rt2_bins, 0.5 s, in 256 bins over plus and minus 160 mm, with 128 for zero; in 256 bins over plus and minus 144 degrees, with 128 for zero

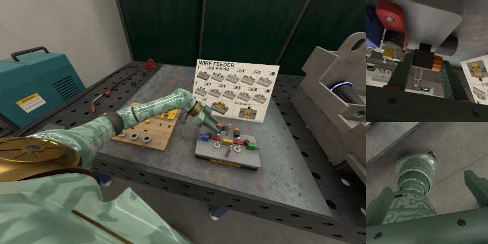R 335 -195 333, 0 0 -100, 0 -100 0, 110. L 558 144 84, 29 -75 -60, 93 36 0, 43. Base. Head 35 44. Camera 147 47 494, 59 41 -70, 57 -82 0

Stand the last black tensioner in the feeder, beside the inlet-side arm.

0 128 128 128 128 128 128 0 128 128 124 128 128 128 176 128 128 128 128 128
